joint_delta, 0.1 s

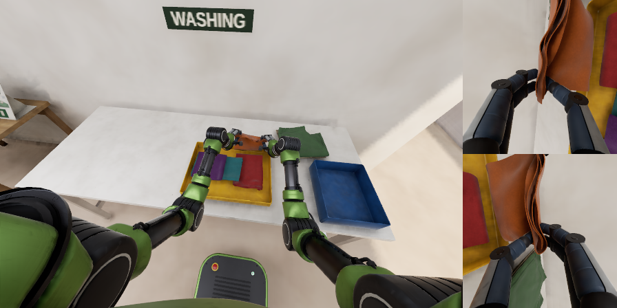R joints -6 22 87 15 -84 -11, 751 -87 194, 84 38 -38, 41 0 91, 1, tips 0 -12 147, 12 6 148, -12 7 148. L joints -8 24 85 13 -83 -8, 762 63 200, 85 -37 -38, -41 -1 -91, 2, tips 0 10 147, 12 -10 148, -12 -9 148. Torso joints 642. Base. Head 8 52. Camera 110 10 861, 61 9 -79, 14 -99 0

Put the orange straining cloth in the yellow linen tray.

R499486493500520496499t500518492i500487494m500486493 L500488495500517496498t500489496i500508497m500508497 B500500500
